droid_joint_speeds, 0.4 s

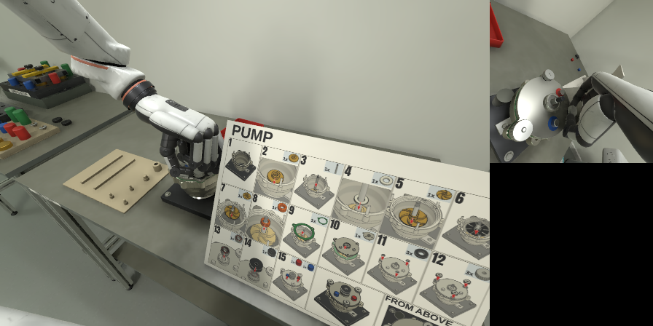R joints -15 19 117 -65 83 89, 481 -33 978, -28 -9 -96, 17 -98 5, 7, tips 22 46 154, 25 84 156, 9 64 89, -14 61 80, -31 59 72. Torso joints 586. Camera 136 -216 1321, 76 17 -63, 18 -98 -5

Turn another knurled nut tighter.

[0.03, 0.09, -0.14, 0.06, 0.20, 0.06, 1.00, 0.000, 0.000, 0.000, 0.000, 0.000, 0.000, 0.000, 0.000, 0.000, 0.000, 0.000, 0.000, 0.000, 0.000, 0.000, 0.000]
